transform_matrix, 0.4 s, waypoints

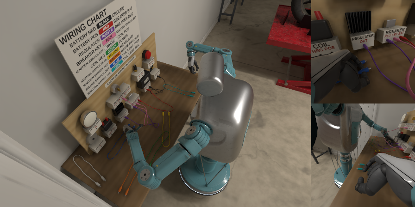R 327 -427 919, -57 5 -82, 8 100 0, 10, tips 18 29 107, 18 65 108, 7 43 74. L 547 210 812, 1 -57 -82, -100 -2 0, 1, tips 18 -35 106, 19 -57 108, 6 -45 63. Base. Camera 15 678 1927, 35 -52 -78, -87 -49 -6
right matrix: -0.814 0.085 -0.575 0.327 0.068 0.996 0.050 -0.427 0.577 0.001 -0.817 0.919; gripper: 0.010; thumb: 0.018 0.029 0.107; index: 0.018 0.065 0.108; middle: 0.007 0.043 0.074
left matrix: 0.018 -1.000 0.011 0.547 -0.818 -0.021 -0.575 0.210 0.575 0.002 -0.818 0.812; gripper: 0.001; thumb: 0.018 -0.035 0.106; index: 0.019 -0.057 0.108; middle: 0.006 -0.045 0.063
base: 0.000 0.000 0.000

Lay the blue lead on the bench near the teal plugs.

right matrix: -0.814 0.085 -0.575 0.327 0.069 0.996 0.050 -0.427 0.577 0.001 -0.817 0.919; middle: 0.007 0.044 0.073
left matrix: 0.008 -1.000 0.003 0.533 -0.819 -0.008 -0.574 0.263 0.574 0.001 -0.819 0.859; gripper: 0.000; thumb: 0.019 -0.037 0.106; index: 0.020 -0.054 0.107; middle: 0.006 -0.045 0.064
